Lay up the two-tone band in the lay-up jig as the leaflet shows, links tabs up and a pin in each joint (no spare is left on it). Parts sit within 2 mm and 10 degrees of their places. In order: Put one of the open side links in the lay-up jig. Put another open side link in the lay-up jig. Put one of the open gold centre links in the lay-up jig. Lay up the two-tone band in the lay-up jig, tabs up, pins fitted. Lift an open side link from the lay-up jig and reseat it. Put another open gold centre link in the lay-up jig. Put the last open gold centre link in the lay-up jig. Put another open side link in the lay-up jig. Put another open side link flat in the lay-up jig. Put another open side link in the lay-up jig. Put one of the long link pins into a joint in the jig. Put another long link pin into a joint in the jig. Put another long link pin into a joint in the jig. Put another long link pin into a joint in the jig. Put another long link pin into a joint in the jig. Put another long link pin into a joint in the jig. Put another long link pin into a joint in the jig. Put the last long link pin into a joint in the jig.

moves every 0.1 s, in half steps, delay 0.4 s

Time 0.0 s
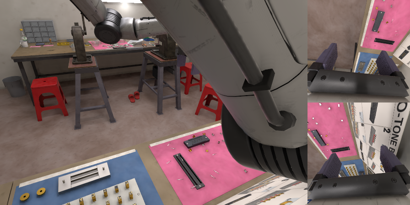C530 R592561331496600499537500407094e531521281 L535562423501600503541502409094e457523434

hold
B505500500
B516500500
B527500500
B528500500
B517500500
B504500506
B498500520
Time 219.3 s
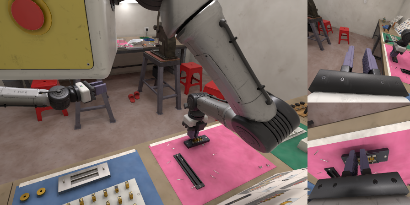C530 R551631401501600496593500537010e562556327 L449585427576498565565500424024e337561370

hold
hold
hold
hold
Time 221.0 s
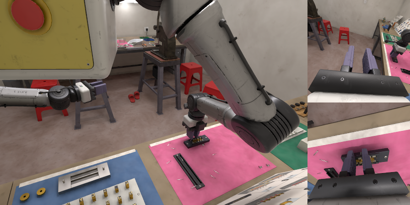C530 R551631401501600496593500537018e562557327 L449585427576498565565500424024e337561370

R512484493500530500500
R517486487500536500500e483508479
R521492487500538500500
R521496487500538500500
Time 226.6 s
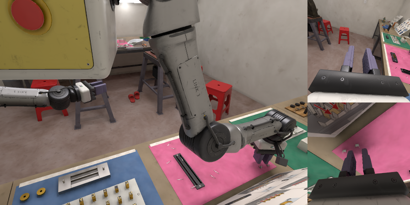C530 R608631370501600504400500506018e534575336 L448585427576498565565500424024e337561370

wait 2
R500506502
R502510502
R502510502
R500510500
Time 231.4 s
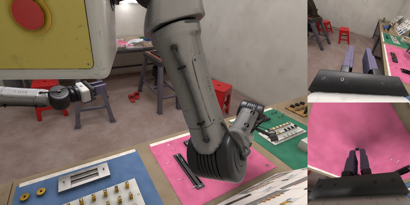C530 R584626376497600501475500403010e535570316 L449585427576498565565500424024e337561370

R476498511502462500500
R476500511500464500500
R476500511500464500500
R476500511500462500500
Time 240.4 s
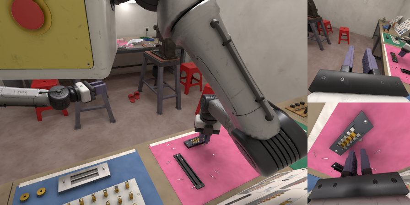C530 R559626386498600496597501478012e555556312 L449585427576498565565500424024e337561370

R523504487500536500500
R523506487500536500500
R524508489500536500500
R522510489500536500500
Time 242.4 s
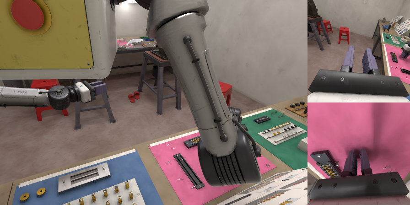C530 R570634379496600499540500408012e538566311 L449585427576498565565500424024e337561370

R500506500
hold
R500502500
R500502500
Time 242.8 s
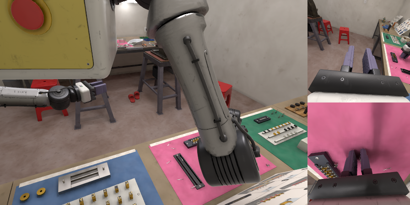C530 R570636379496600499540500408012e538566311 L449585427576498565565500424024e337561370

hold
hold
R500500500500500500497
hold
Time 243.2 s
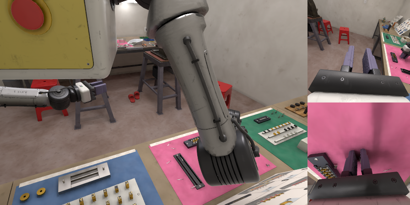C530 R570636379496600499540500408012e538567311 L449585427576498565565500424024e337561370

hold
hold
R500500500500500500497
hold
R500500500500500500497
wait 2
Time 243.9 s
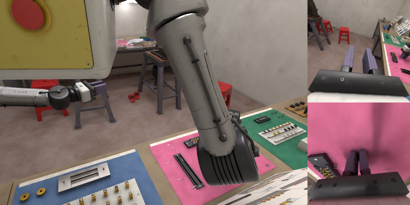C530 R570637379496600499540500408009e538567311 L449585427576498565565500424024e337561370

hold
R500488500
R498476500500498500500
R500478500500490500500
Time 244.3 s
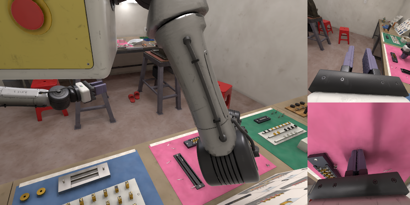C530 R570637379496600499540500408001e538567311 L449585427576498565565500424024e337561370

R500484500500482500500
R498484502500472500500
R494482506500466500500
R493484512500464500500
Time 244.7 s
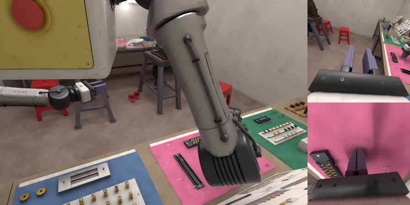C530 R570633379496600499541500409001e538566310 L449585427576498565565500424024e337561370

R491486518500464500500
R487488521500464500500
R485492521500462500500
R485496521500462500500
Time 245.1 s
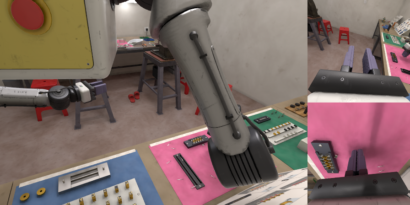C530 R570630379497600498560500420001e543563309 L449585427576498565565500424024e337561370

R485496523500464502500
R485496523500464502500
R487498523500464500500
R485500523500464500500
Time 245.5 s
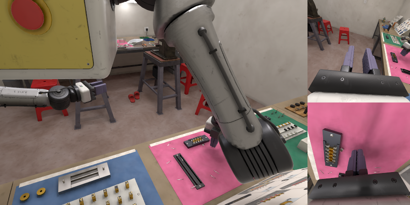C530 R568628384498600497579500439001e548560310 L449585427576498565565500424024e337561370

R485500525500464500500
R485498523500464500500
R485500523500464500500
R485500523500464500500
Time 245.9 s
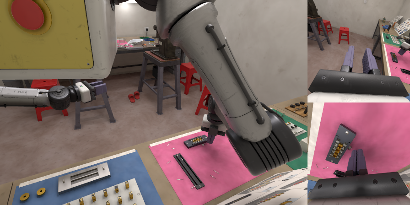C530 R566627389498600496593500463001e553558314 L449585427576498565565500424024e337561370

R485500523500464500500
R485502523500464502500
R485504521500464502500
R489504521502464500500
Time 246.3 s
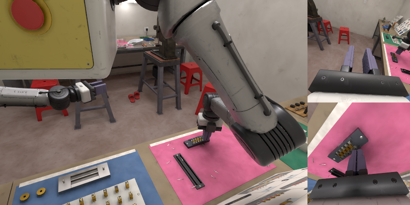C530 R563627394499600496599500489001e558557319 L449585427576498565565500424024e337561370

R491504516500464500500
R494506510500470500500
R496506504500476500500
R498508500500486500500e500502502
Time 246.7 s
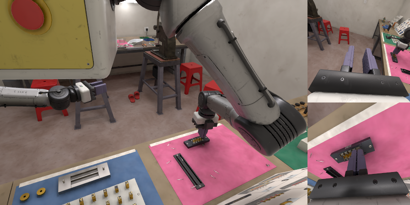C530 R560628399500600496599501516001e562555324 L449585427576498565565500424024e337561370

R500508500
R500508500
hold
R500502500
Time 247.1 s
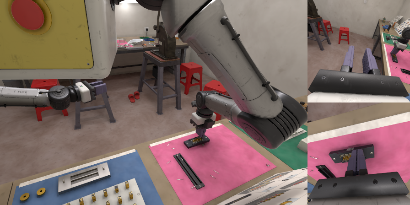C530 R560629401501600496593500537001e565554328 L449585427576498565565500424024e337561370

hold
hold
R500502500
R500504500
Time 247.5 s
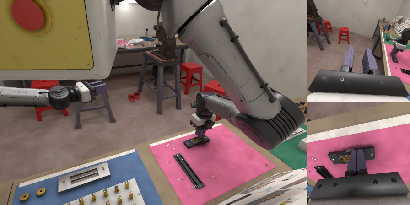C530 R560631401501600496593500537001e564555328 L449585427576498565565500424024e337561370

R500506500
hold
hold
R500500500
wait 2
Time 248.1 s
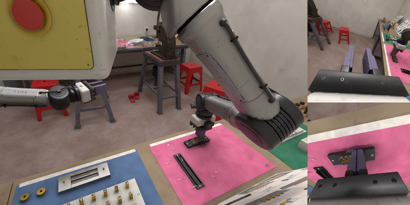C530 R560631401501600496593500537001e564555328 L449585427576498565565500424024e337561370

hold
hold
R500500500500500500514
R500500500500500500511
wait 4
R500492500
R500486500500498500500
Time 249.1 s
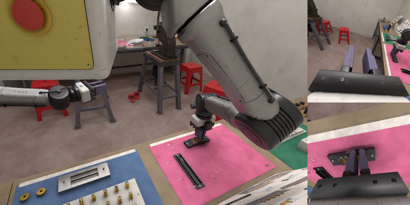C530 R560632401501600496593500537012e564555328 L449585427576498565565500424024e337561370

R500482496500496500500
R501482488500492500500
R503484468500490500500
R504488450500488500500
R507492436500488500500
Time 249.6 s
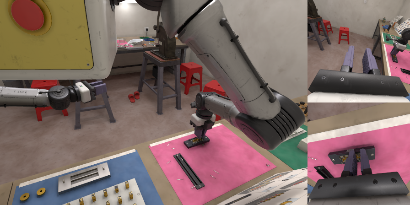C530 R560630401501600496593500538012e564554328 L448585427576498565565500424024e337561370

R507496430500488500500
R507500430500488500500
R507502430500488500500
R507504432500488500500e500468452
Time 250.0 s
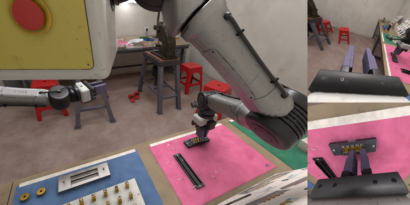C530 R560627395501600496590500544012e567550322 L449585427576498565565500424024e337561370

R507506432500488500500
R505508430500488500500
R507510432500488500500
R507518440500488500500
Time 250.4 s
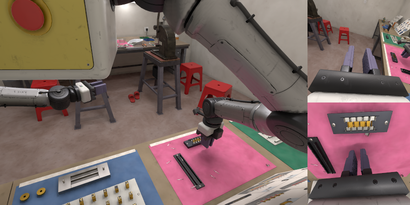C530 R562626381502600497585500552012e570541311 L449585427576498565565500424024e337561370

R506524452500490500500
R503522472500490500500
R502516490500490500500
R500512500
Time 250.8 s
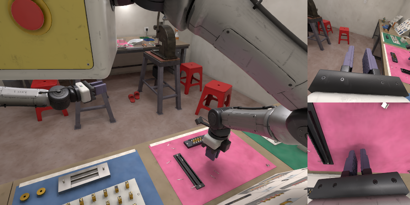C530 R563628366502600497580500559012e569534302 L449585427576498565565500424024e337561370

R500512502
R500510500
R500506500
hold
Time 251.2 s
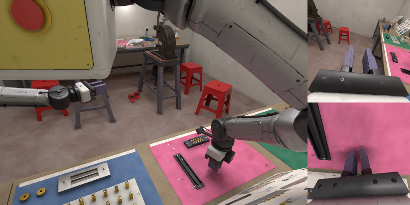C530 R564632359502600497576500565012e569533300 L448585427576498565565500424024e337561370

hold
R500504498
R500508496
R500510498
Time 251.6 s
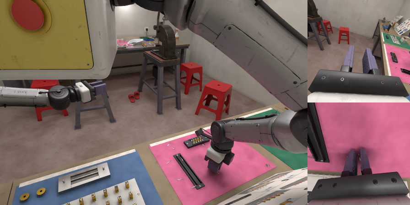C530 R564634360502600497575500566012e569534301 L449585427576498565565500424024e337561370

R500508500
hold
R500504500
hold
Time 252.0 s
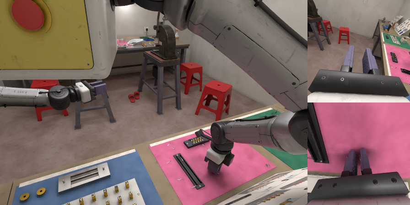C530 R564635359502600497575500566012e568534301 L449585427576498565565500424024e337561370

hold
hold
R500500500500500500497
hold
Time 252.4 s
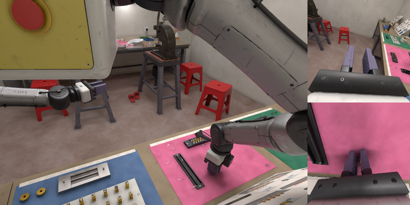C530 R564637359502600497575500566012e568535301 L449585427576498565565500424024e337561370

R500500500500500500507
hold
R500500500500500500497
R500500500500500500497
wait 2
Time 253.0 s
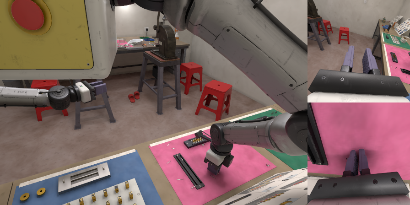C530 R564637359502600497575500566008e568536301 L449585427576498565565500424024e337561370

hold
R500500500500500500497
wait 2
R500500500500500500507
hold
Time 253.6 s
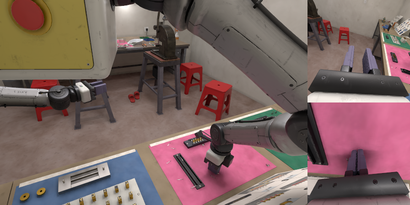C530 R564637359502600497575500566002e568536301 L449585427576498565565500424024e337561370

R500500500500500500490
hold
hold
R500500500500500500507
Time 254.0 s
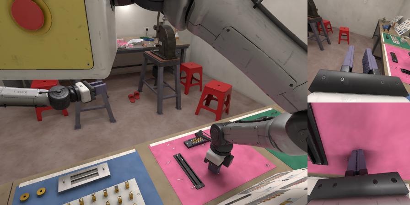C530 R564637359502600497575500566001e568536301 L449585427576498565565500424024e337561370

R500500500500500500490
hold
hold
R500488500500500500507
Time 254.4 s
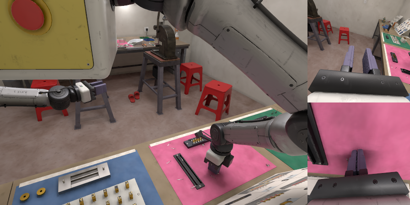C530 R564637359502600497575500566001e568536301 L449585427576498565565500424024e337561370

R500476500
R502472500500504500490
R500476506500508500500
R497478524498510500500e498506502
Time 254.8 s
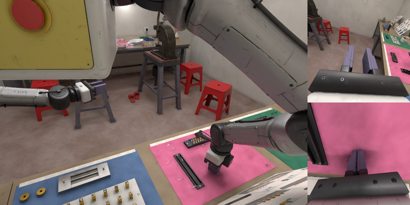C530 R564637359502600497575500566001e568536301 L449585427576498565565500424024e337561370

R492480546500512500507
R491484562500512500500
R491490566500512500490
R491494568500512500500
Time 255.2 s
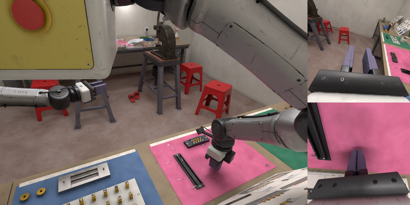C530 R564631360502600497577500564001e569532300 L449585427576498565565500424024e337561370

R491496568500512500500
R491498568500512500500
R491500568500512500500
R493502568500512500500
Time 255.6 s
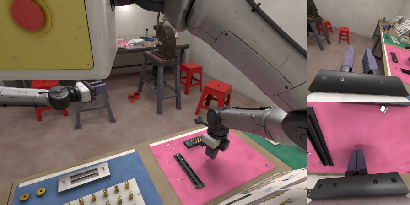C530 R562628371502600497582500557001e569538305 L449585427576498565565500424024e337561370

R493502568500512500500
R493504562500512500500
R490506552500510500500
R493506534500510500500
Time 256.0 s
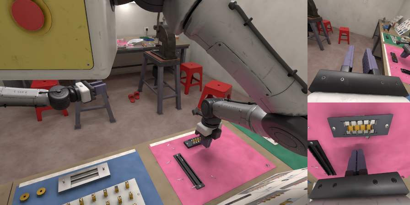C530 R561627385502600496587500549001e568545315 L449585427576498565565500424024e337561370

R497508518500510500500
R500508506
R500508500
R500506500
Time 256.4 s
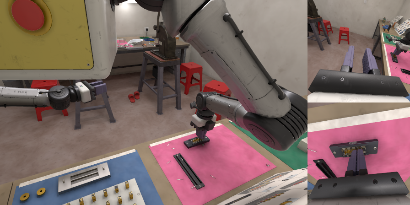C530 R559628399501600496591500541001e566552325 L449585427576498565565500424024e337561370

R500504500
R500502500
hold
hold
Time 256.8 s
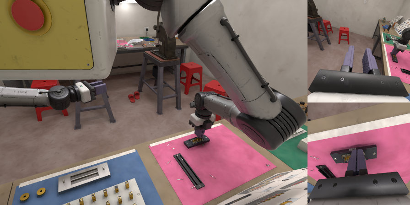C530 R558630401501600496593500537001e564554327 L449585427576498565565500424024e337561370

R500502500
R500504500
R500504500
R500504500
hold
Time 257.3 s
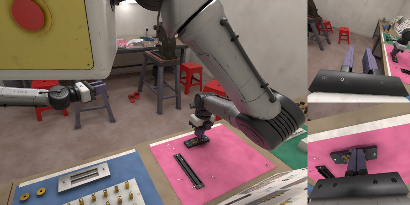C530 R558631401501600496593500537001e564555327 L449585427576498565565500424024e337561370

hold
hold
hold
hold
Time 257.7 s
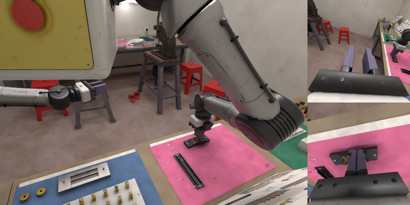C530 R558632401501600496593500537001e564555328 L449585427576498565565500424024e337561370

hold
R500500500500500500514
R500500500500500500511
hold
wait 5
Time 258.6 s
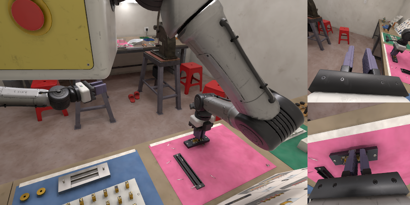C530 R558632401501600496593500537015e564555328 L449585427576498565565500424024e337561370

R500492500
R500486500
R502482496500494500500
R499482486500490500500
R500484464500488500500e511478468
R500488444500486500500
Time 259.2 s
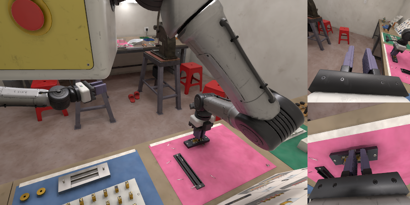C530 R558631401501600496593500537012e564555328 L448585427576498565565500424024e337561370

R501494428500484500500
R503496424500484500500
R503500424500484500500
R501502424500484500500
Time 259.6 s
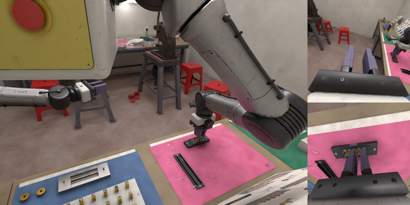C530 R558627397502600496590500543012e566551324 L449585427576498565565500424024e337561370

R501504422500484502500
R501506422500484500500e498462448
R499508422500484500500
R497512424500484500500
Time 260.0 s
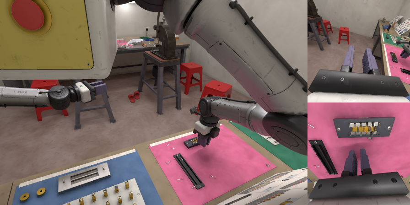C530 R559626382502600496585500553012e569543312 L449585427576498565565500424024e337561370

R499516434500484500500
R502520448500484500500
R503520468500486500500
R501518486500488500500
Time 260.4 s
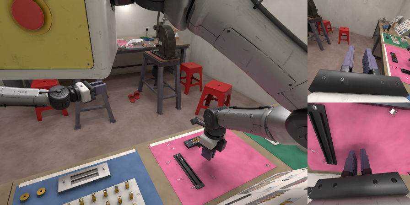C530 R559627366502600497578500563012e569534302 L449585427576498565565500424024e337561370

R500514498
R500512502
R498508500
R498506500
